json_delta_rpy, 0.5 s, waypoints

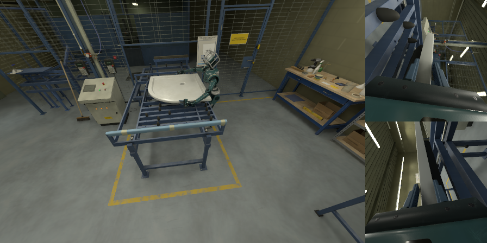R 637 -537 1006, 85 51 -11, 0 -21 -98, 36. L 646 524 1018, 85 -52 -10, -1 -21 98, 35. Base. Camera 760 2049 2012, -7 -74 -67, -99 12 -3

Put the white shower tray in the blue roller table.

{"right": {"position": {"x": 4.1, "y": 2.2, "z": 42.1}, "rotation": {"roll": 2.6, "pitch": -5.0, "yaw": -0.3}, "grip": 0.00}, "left": {"position": {"x": 1.1, "y": 0.2, "z": 39.1}, "rotation": {"roll": -2.8, "pitch": -4.8, "yaw": 0.5}, "grip": 0.00}, "base": {"forward": -0.1, "left": 0.0, "turn_left": 0.0}}
